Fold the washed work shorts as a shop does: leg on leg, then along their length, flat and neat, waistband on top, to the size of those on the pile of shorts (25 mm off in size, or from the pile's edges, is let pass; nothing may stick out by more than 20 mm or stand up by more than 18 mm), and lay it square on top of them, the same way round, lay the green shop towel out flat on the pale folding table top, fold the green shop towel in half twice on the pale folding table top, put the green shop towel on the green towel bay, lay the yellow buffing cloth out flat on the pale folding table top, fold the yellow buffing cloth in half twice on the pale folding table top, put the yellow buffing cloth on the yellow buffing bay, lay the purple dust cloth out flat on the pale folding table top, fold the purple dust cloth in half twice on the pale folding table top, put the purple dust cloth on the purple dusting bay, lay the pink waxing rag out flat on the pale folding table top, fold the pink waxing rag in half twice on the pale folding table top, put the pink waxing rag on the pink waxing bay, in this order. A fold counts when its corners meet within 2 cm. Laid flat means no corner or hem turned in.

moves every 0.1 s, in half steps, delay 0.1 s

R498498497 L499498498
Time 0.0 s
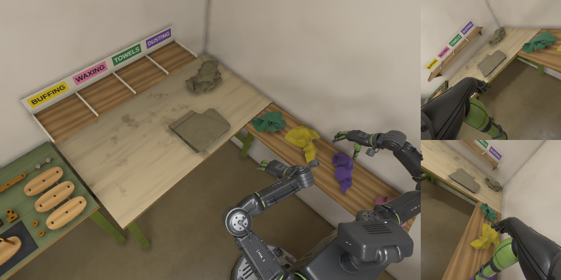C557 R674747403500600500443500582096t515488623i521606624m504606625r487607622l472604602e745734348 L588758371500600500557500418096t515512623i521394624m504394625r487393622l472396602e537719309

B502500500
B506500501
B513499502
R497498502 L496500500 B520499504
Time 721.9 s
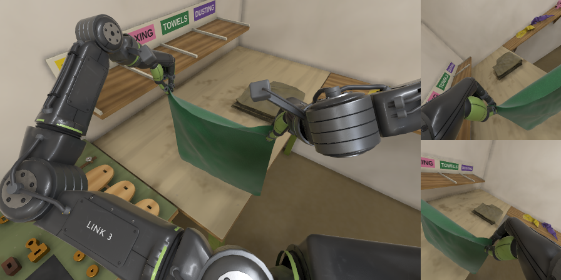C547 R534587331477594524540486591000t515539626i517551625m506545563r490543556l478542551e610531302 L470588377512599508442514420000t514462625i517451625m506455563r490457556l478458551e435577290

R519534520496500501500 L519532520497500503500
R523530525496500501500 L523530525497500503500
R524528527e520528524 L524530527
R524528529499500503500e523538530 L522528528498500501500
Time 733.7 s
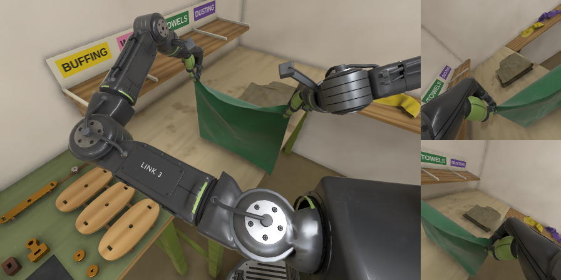C547 R551594358477594525540486591000t515539626i517551625m506545563r490543556l478542551e628540330 L487593403512599509442514420000t514462625i517451625m506455563r490457556l478458551e448577314

R469478450e457454463 L469476454
R470478452e461450455 L472478455
R475482458e465460460 L475484458
R480486467 L480488465
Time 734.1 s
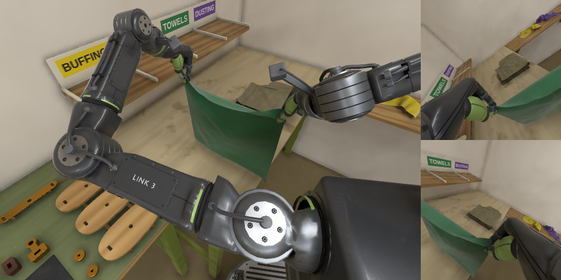C547 R544589348477594525540486591000t515539626i517551625m506545563r490543556l478542551e619532323 L480589394512599509442514420000t514462625i517451625m506455563r490457556l478458551e445578306

R483490474 L487490473
R492496486 L496496484498500501500
hold
hold
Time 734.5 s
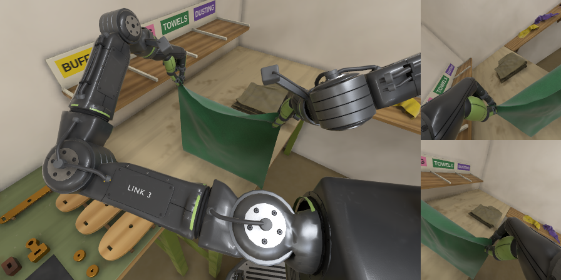C547 R540587343478594525540486591000t515539626i517551625m506545563r490543556l478542551e615529320 L476587388512599508442514420000t514462625i517451625m506455563r490457556l478458551e443579302

hold
R501498497
hold
hold
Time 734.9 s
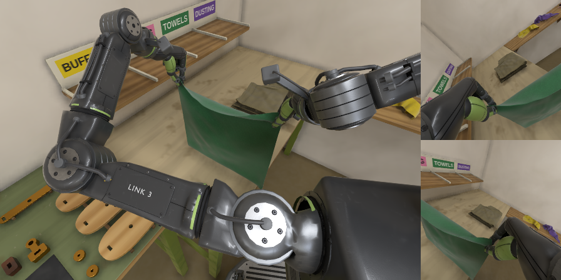C547 R540588343477594524540486591000t515539626i517551625m506545563r490543556l478542551e615529320 L477587388512599508442514420000t514462625i517451625m506455563r490457556l478458551e443579302

R501498497
hold
hold
hold
